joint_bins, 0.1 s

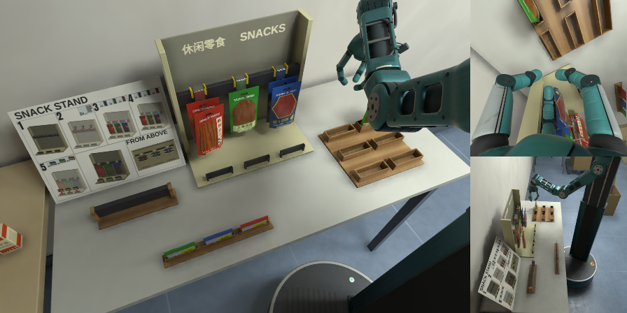R joints 85 36 74 -21 -78 -144, 93 -543 224, 5 1 -100, 53 85 3, 27, tips 0 -22 153, 19 11 152, -19 11 152. Torso joints 811. Base. Camera 329 202 765, 11 -61 -79, -99 -14 -3

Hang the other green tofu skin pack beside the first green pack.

136 132 116 130 139 123 47 128 128 128 128 128 128 128 128 128 128 128 128 128
